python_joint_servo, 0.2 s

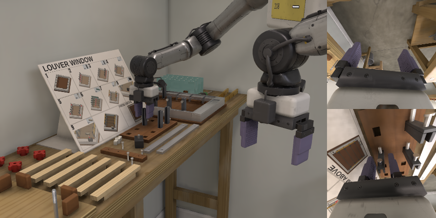R joints 33 46 -57 95 52 -81 -16, 464 -294 56, 0 0 -100, -83 55 0, 34. L joints 36 92 -70 136 65 -66 85, 267 403 198, 0 0 -100, -58 82 0, 94. Torso joints 586. Base. Camera 527 1003 453, -10 -95 -28, -99 10 0
right.servo_j([0.572, 0.795, -0.989, 1.657, 0.914, -1.417, -0.277])
right.gripper.move(0.034)
left.servo_j([0.623, 1.601, -1.221, 2.379, 1.131, -1.152, 1.492])
left.gripper.move(0.094)
torso.move(0.586)
base.move(0.000, 0.000, 0.000)

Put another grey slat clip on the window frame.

right.servo_j([0.573, 0.795, -0.988, 1.656, 0.914, -1.416, -0.277])
right.gripper.move(0.028)
